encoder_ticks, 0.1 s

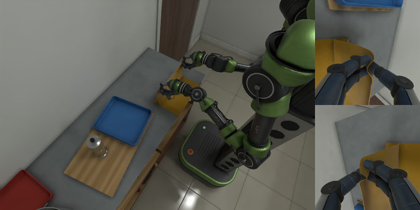R joints -33 -25 126 -62 -38 -119, 464 -104 141, 67 -1 -74, -74 0 -67, 0, tips 0 -6 145, 12 1 146, -12 3 147. L joints -21 -28 128 -51 -27 -129, 469 149 141, 67 0 -74, 74 0 67, 0, tips 0 6 145, 12 -2 147, -12 -2 147. Torso joints 606. Base. Camera 184 694 978, 26 -45 -85, -84 -55 4
1672,1759,3483,1344,1614,693,0,0,-6,145,12,1,146,-12,3,147,1808,1727,3500,1463,1740,580,0,0,6,145,12,-2,147,-12,-2,147,606,0,0,2048

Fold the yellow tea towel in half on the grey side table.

1707,1801,3487,1423,1620,602,0,0,20,128,12,-20,134,-12,-20,134,1831,1770,3504,1562,1724,473,0,0,-21,129,12,20,134,-12,20,134,606,0,0,2048
